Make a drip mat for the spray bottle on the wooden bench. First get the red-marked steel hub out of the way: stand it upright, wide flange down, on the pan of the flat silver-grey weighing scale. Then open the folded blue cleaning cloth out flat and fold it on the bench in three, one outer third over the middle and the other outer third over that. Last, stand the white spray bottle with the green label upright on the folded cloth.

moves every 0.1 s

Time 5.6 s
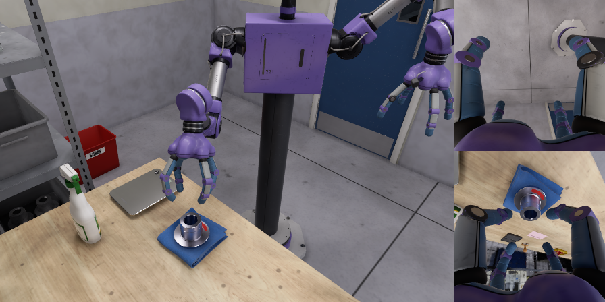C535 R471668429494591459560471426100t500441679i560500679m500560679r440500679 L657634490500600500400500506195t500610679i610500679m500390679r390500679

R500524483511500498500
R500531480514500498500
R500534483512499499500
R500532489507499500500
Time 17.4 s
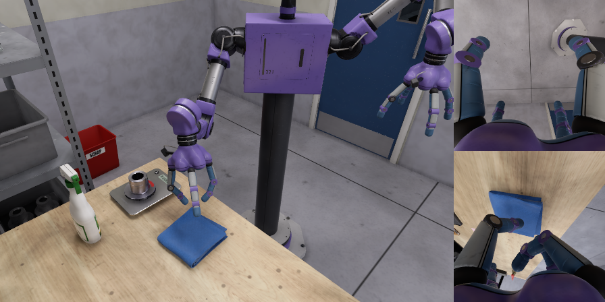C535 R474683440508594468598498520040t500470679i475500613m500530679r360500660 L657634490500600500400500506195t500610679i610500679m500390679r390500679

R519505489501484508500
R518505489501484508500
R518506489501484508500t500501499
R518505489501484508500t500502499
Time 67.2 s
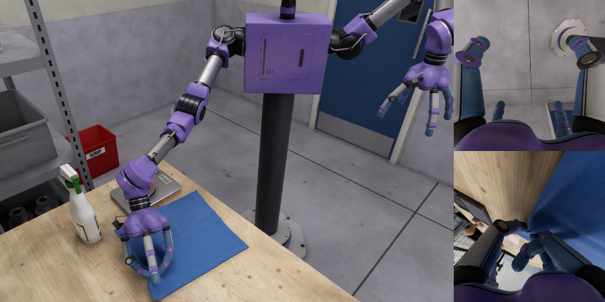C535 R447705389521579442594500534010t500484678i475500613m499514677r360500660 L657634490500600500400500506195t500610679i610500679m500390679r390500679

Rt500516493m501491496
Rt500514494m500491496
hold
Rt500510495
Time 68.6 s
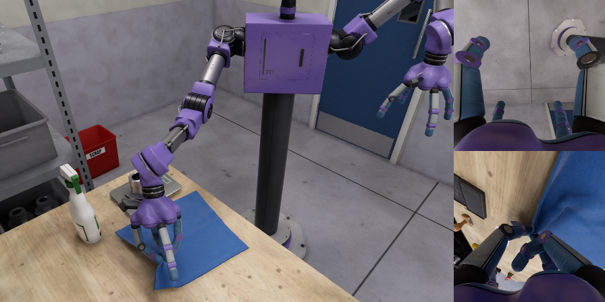C535 R453694394505591459591513540002t500493677i475500613m500515679r360500660 L657634490500600500400500506195t500610679i610500679m500390679r390500679

R524488515513495512500
R527496517514494508500
R529504519514494504500
R530514520512494501500
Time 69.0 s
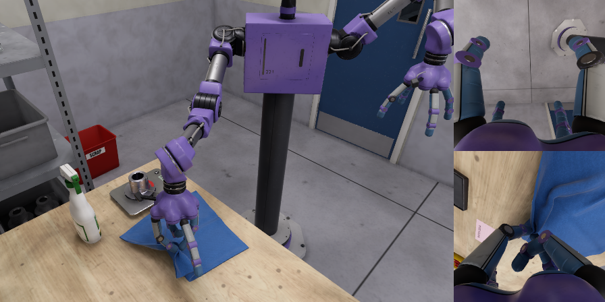C535 R464693401497597477585515550002t500494677i475500613m499515679r360500660 L657634490500600500400500506195t500610679i610500679m500390679r390500679

R529521519509494500500
R521521514508496499500
R512516507507498499500
R504508503
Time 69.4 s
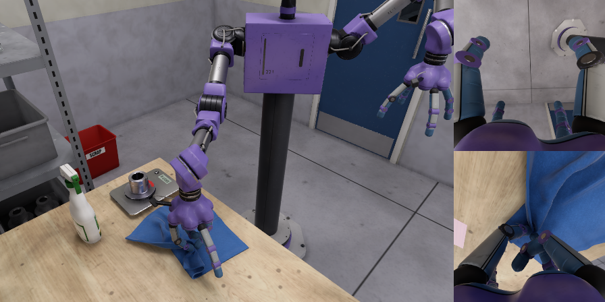C535 R473701407498599488582508556002t500494677i475500613m499515679r360500660 L657634490500600500400500506195t500610679i610500679m500390679r390500679

hold
hold
hold
hold
Rt500493501m501506500
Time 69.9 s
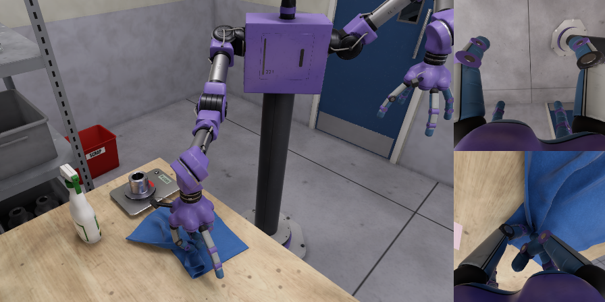C535 R473701408499599489582507557002t500494676i475500613m499516679r360500660 L657634490500600500400500506195t500610679i610500679m500390679r390500679

Rt500490502
Rt500490502
Rt500490502m500506500
Rt500490501
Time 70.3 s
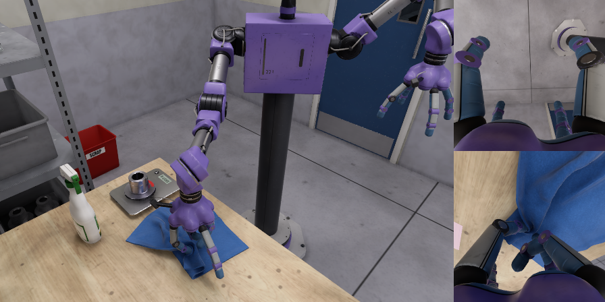C535 R473701408499599489582507557022t500481679i475500613m500522678r360500660 L657634490500600500400500506195t500610679i610500679m500390679r390500679

Rt500490501
Rt500491501
Rt500496499
Rt500500498
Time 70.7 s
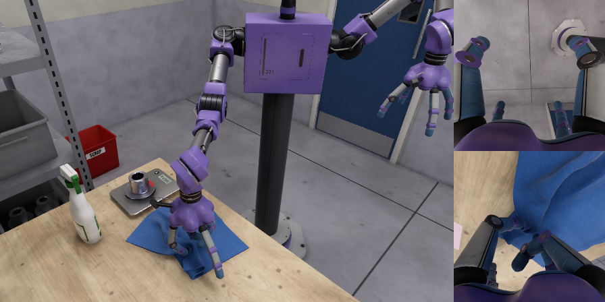C535 R473701408499599489582507557033t500472678i475500613m500524678r360500660 L657634490500600500400500506195t500610679i610500679m500390679r390500679

Rt500502497
Rt500502498
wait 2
R499489499
R497477498
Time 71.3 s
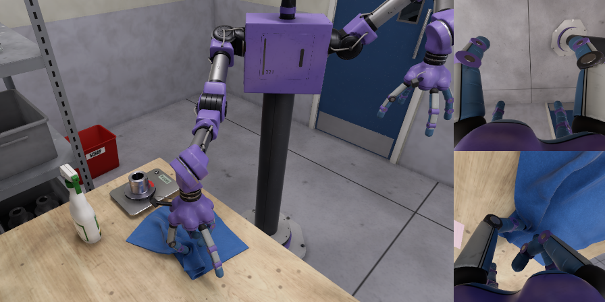C535 R473698407499599489582507557031t500474676i475500613m500524678r360500660 L657634490500600500400500506195t500610679i610500679m500390679r390500679

R487473500500501500500
R475478504501503500500
R464486507501504500500
R459494509500505500500
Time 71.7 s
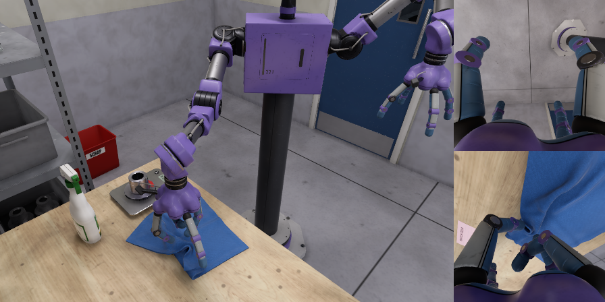C535 R461690410498599490584507553031t500474676i475500613m500524678r360500660 L657634490500600500400500506195t500610679i610500679m500390679r390500679

R456499511500505500500
R457498510500505500500
R465498508501504500500
R475499506501503500500
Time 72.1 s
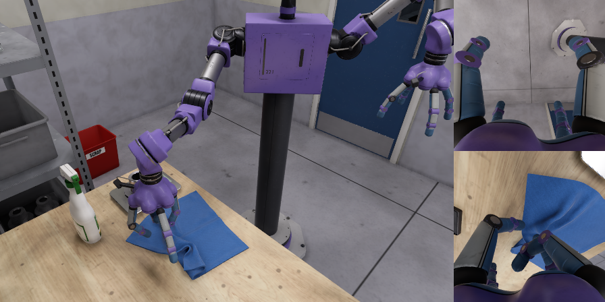C535 R445690414498599490588507547031t500474676i475500613m500524678r360500660 L657634490500600500400500506195t500610679i610500679m500390679r390500679

R487499503500502500500
hold
R500500500
hold
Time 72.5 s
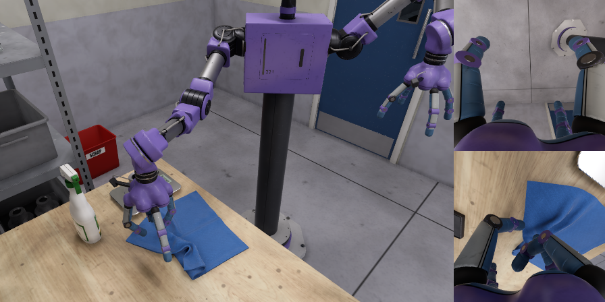C535 R443689414498599490588507546031t500474676i475500613m500524678r360500660 L657634490500600500400500506195t500610679i610500679m500390679r390500679

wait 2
Rt500495500m500506500
hold
Rm500507500
Rm500504501
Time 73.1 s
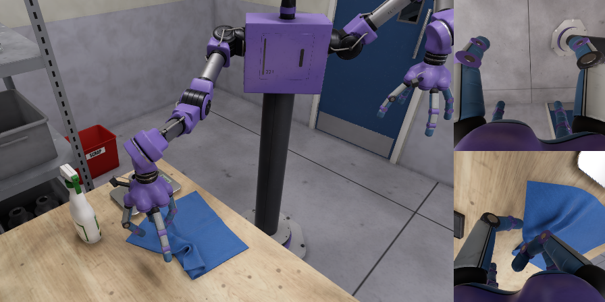C535 R443689414497599490588507546041t500469676i475500613m500530678r360500660 L657634490500600500400500506195t500610679i610500679m500390679r390500679

hold
hold
Rt500499501
Rt500498502
Rt500497502
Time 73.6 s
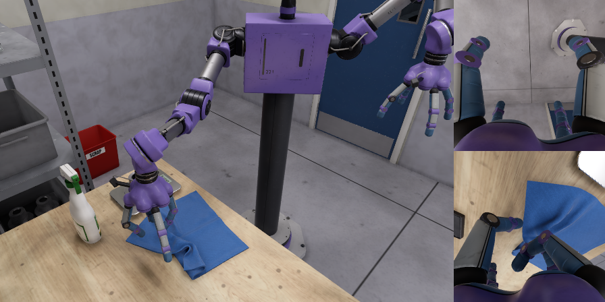C535 R443689414497599490588507546046t500466678i475500613m500532679r360500660 L657634490500600500400500506195t500610679i610500679m500390679r390500679

hold
hold
R497502501500504500500
R494503502500509499500
R492505503500514499500
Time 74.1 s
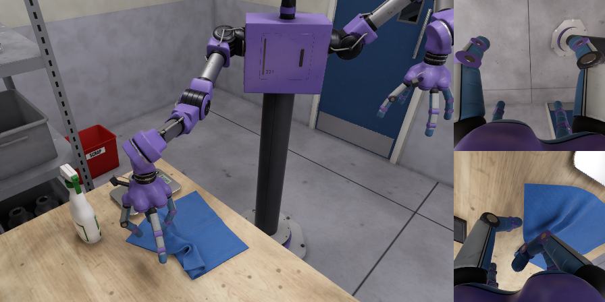C535 R441690415497599490592506538047t500466678i475500613m500532679r360500660 L657634490500600500400500506195t500610679i610500679m500390679r390500679

R490506503499518499500
R490507503499519498500
R489506503499519498500
R489506503500519498500
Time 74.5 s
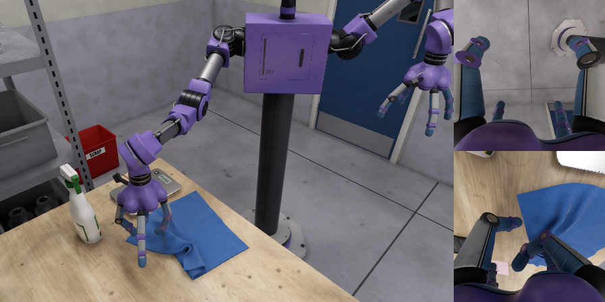C535 R437693416497599490599504511047t500466678i475500613m500532679r360500660 L657634490500600500400500506195t500610679i610500679m500390679r390500679

R489506503500519499500
R489506503499519499500
R490506503499519498500
R489506503499519498500
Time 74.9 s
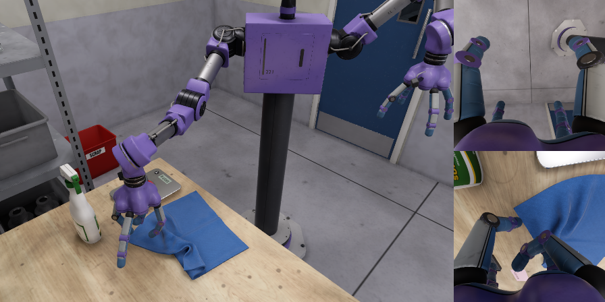C535 R432696418497599490598502482047t500466678i475500613m500532679r360500660 L657634490500600500400500506195t500610679i610500679m500390679r390500679

R489507503500518499500
R491511503500516499500
R493514502500512499500
R496517502500507499500
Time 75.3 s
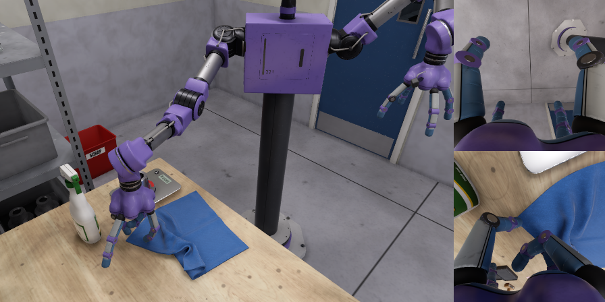C535 R429701419496600491592500461047t500466678i475500613m500532679r360500660 L657634490500600500400500506195t500610679i610500679m500390679r390500679

R499516501
R500510500
hold
hold
Rt500508501m500494500
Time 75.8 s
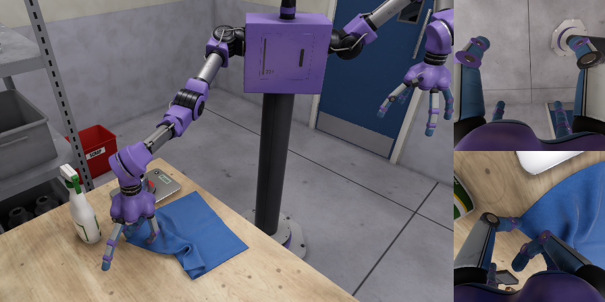C535 R429704419496600491592500460047t500466678i475500613m500532679r360500660 L657634490500600500400500506195t500610679i610500679m500390679r390500679

Rt500510500
Rt500510500m500494500
Rt500510499m500494500
Rt500510499m500494500
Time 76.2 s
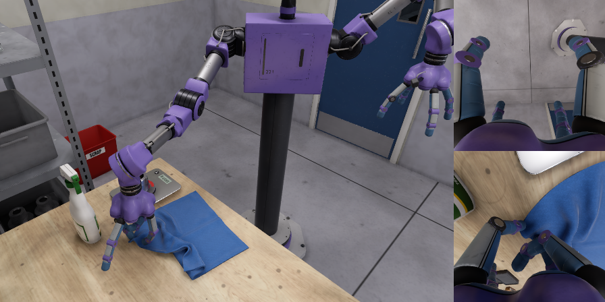C535 R429704419496599491592500460027t500478679i475500613m500525679r360500660 L657634490500600500400500506195t500610679i610500679m500390679r390500679

Rt500509499m500494500
Rt500514494m500493499
Rt500516492m500493498
Rt500515492m500492497
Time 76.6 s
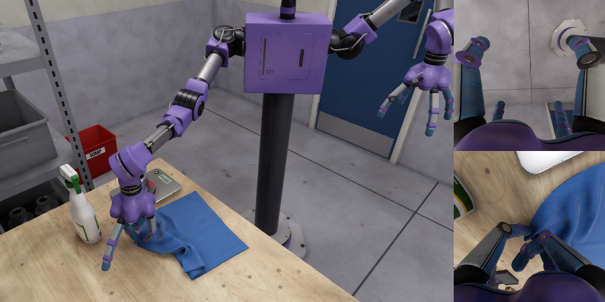C535 R429704419496600491592500461004t500494674i475500613m500518678r360500660 L657634490500600500400500506195t500610679i610500679m500390679r390500679

Rt500509496m500491497
R500501500t500506497
Rt500505497
R500501501499500501500m500490495
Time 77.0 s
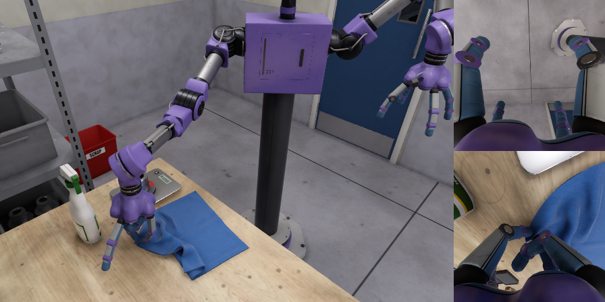C535 R429704419496600491592500461002t500496674i475500613m500517679r360500660 L657634490500600500400500506195t500610679i610500679m500390679r390500679

R498495504497501502500t500506497m500489495
R496489507495503502500
R494484510493503503500
R494480514492504504500
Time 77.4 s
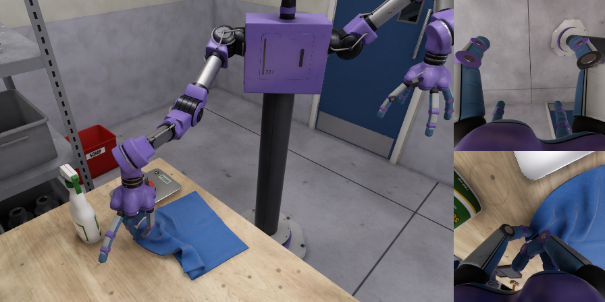C535 R427700422492598484591500458002t500496675i475500613m500518680r360500660 L657634490500600500400500506195t500610679i610500679m500390679r390500679

R495478518491506504500
R498477521491507504500
R503477526491508504500
R510479530492510505500
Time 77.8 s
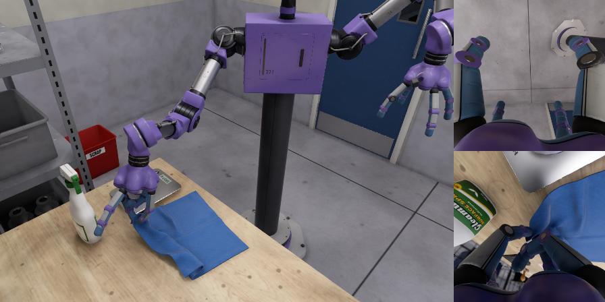C535 R427690430483594471586500449002t500496675i475500613m500518680r360500660 L657634490500600500400500506195t500610679i610500679m500390679r390500679

R520487532493511505500
R527498531494511504500
R530509528495511504500
R531518525495510504500
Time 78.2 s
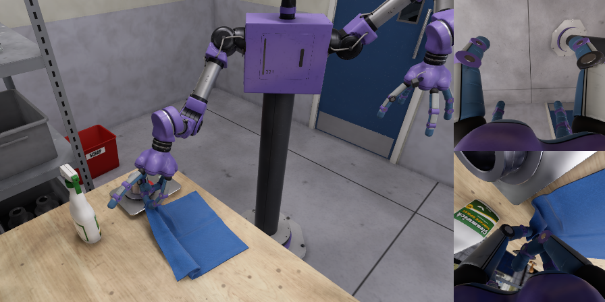C535 R437688443471589465577500436002t500496675i475500613m501518680r360500660 L657634490500600500400500506195t500610679i610500679m500390679r390500679

R529525521496509504500
R525528518497508503500
R518526512498507502500
R511522507498505502500
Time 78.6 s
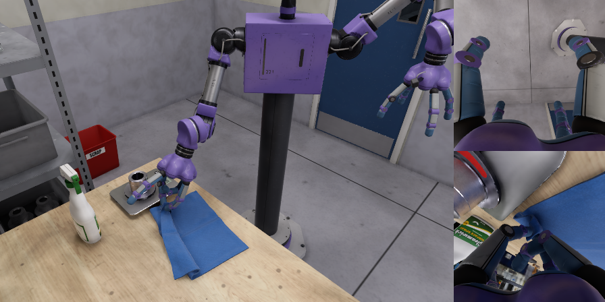C535 R447698450462586464568500427002t500496675i475500613m501517680r360500660 L657634490500600500400500506195t500610679i610500679m500390679r390500679

R505513503
R502505501
R500502500501500500500m499488494
hold
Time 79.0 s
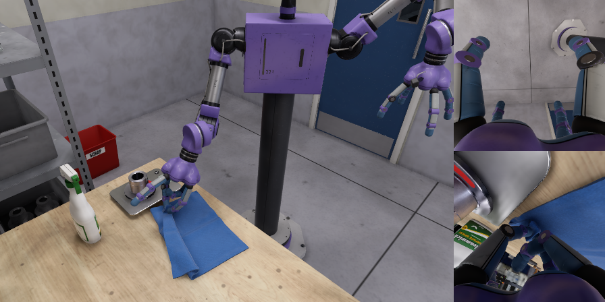C535 R448702451461585464567500425002t500496675i475500613m501517680r360500660 L657634490500600500400500506195t500610679i610500679m500390679r390500679

hold
R494491496501499499500
R487482490502498498500
R481475485503497497500
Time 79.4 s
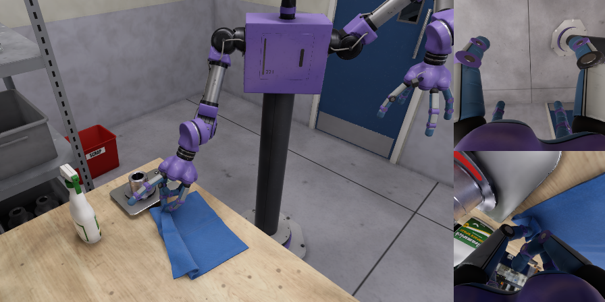C535 R446698449462586465568500426002t500496675i475500613m501517680r360500660 L657634490500600500400500506195t500610679i610500679m500390679r390500679

R479474484503496497500
R478474482503497497500
R477479482503498497500
R480494484502499498500
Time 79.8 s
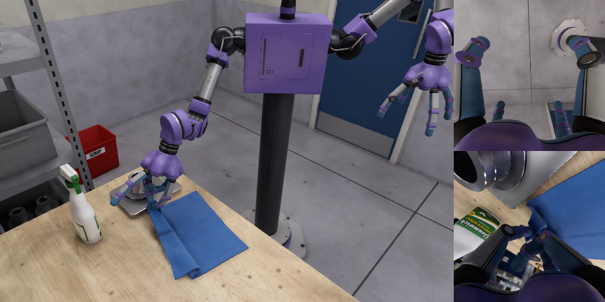C535 R436688442468589468571500429002t500496675i475500613m501517680r360500660 L657634490500600500400500506195t500610679i610500679m500390679r390500679

R485509489501500498500
R493518494501502499500
R498518498500503500500
R501512500
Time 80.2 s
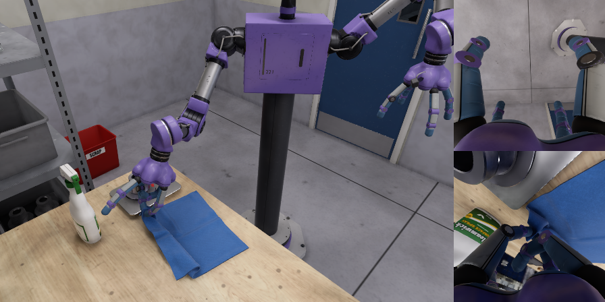C535 R432694439469590470569500428002t500496675i475500613m501517680r360500660 L657634490500600500400500506195t500610679i610500679m500390679r390500679

hold
hold
R507503506498501501500
R514507512498503502500
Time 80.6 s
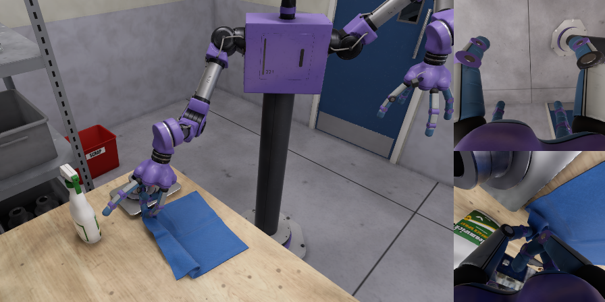C535 R433695440468590469569500427002t500496675i475500613m501517680r360500660 L657634490500600500400500506195t500610679i610500679m500390679r390500679

R518510516497504503500
R518511516497504503500
R515513513498504503500
R511513510499504502500
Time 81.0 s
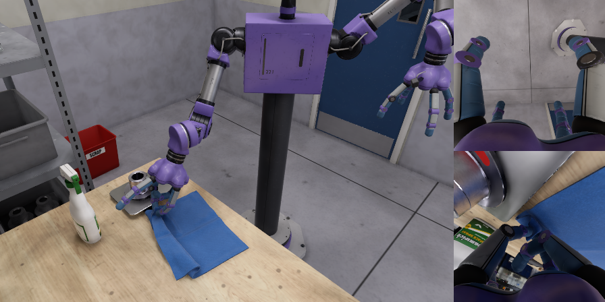C535 R440699446462587468564499423002t500496675i475500613m501517680r360500660 L657634490500600500400500506195t500610679i610500679m500390679r390500679

R506508505
R502503502501501500500
R500501500
hold
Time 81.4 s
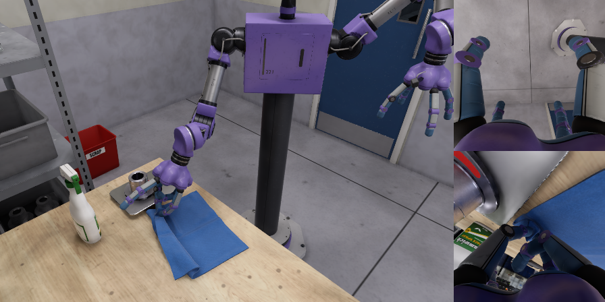C535 R442701447461587469562500422002t500496675i475500613m501517680r360500660 L657634490500600500400500506195t500610679i610500679m500390679r390500679

Rt500490503m499506500
hold
Rt500490502
Rt500490502m500506500
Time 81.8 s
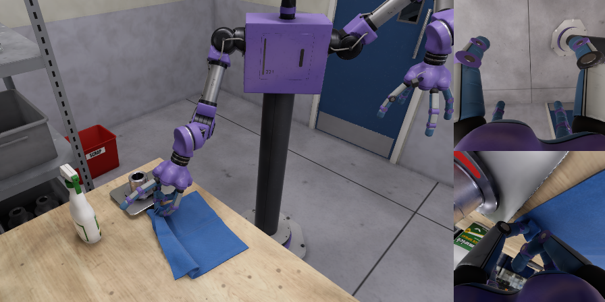C535 R442702447461587469562500422015t500486678i475500613m499520679r360500660 L657634490500600500400500506195t500610679i610500679m500390679r390500679

Rt500490502
Rt500490501
Rt500490501
Rt500490501
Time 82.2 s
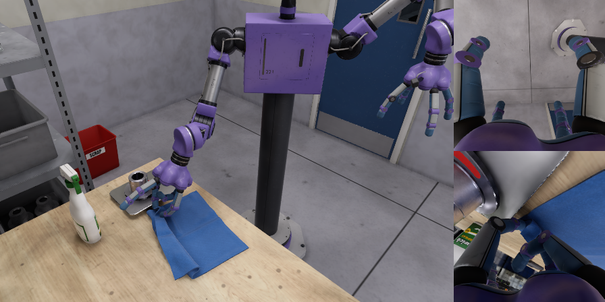C535 R442702447461587469562500422031t500473679i475500613m499523678r360500660 L657634490500600500400500506195t500610679i610500679m500390679r390500679

Rt500495499
Rt500499498
Rt500502497
Rt500503498
Rm501501501
